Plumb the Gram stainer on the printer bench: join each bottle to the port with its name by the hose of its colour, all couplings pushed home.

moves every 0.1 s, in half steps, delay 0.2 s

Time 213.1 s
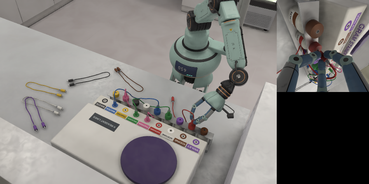C545 R561724432435568467438427471010t500487646i511505648m487504647e591633523

R500504500
hold
hold
hold
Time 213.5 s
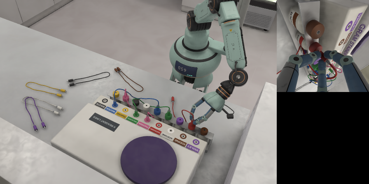C545 R561725432435568467438427471010t500487646i511505648m487505647e591633523

Ri506503500m495503500
Rm494503499
Rm494503499
Ri505503500m496502500
Ri502502499m500501500
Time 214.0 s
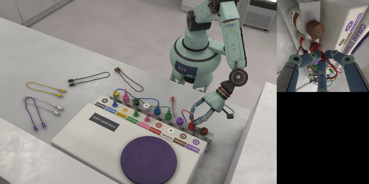C545 R561725432435568468438427471014t500487646i514507648m485506647e591633523

Ri500501499m502501501
hold
hold
hold
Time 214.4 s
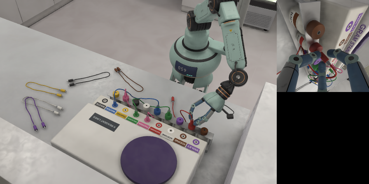C545 R561725432435568468438427471019t500487647i517509647m482508646e591633523

hold
R496500499
R493500499
hold
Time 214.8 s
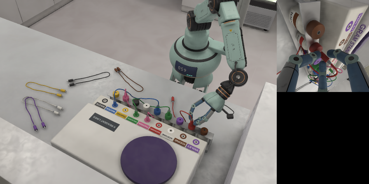C545 R561725432435568468438427471018t500487647i517509647m483509647e591633523

R497498500
hold
hold
hold
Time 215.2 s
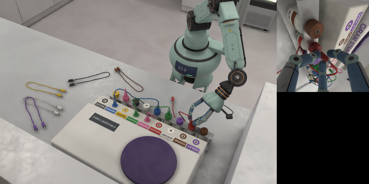C545 R560725431435568467438427471018t500487647i517509647m483509647e591633523

Ri489494496m511494496
hold
Ri489494495m511495495
Ri490494495m510495495
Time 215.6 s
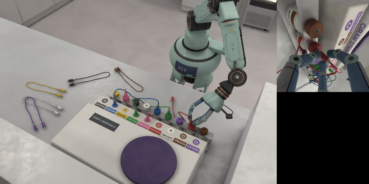C545 R560725431435568467438427471016t500487647i515509647m485508647e591633523

Rm508496496
hold
hold
hold
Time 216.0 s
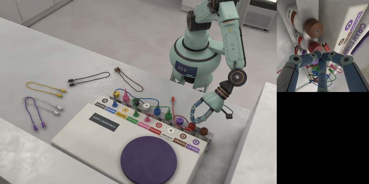C545 R560725431435568467438427471001t500487646i506502643m494501643e591633523

hold
hold
hold
hold
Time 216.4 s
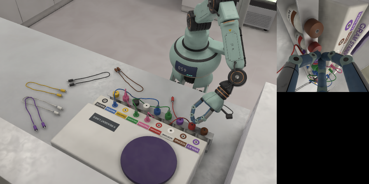C545 R560725431435568468438427471001t500487647i506501643m494501643e591633523

hold
hold
hold
hold
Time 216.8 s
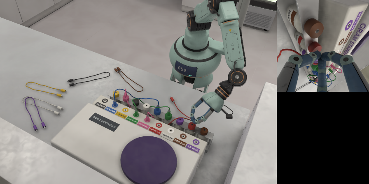C545 R560725431435568467438427471001t500487647i506501643m494501643e591633523

hold
hold
hold
R500500500501500501500t500499500i497501499m502501499
R501494501507496501500t500493500i511509504m488509504
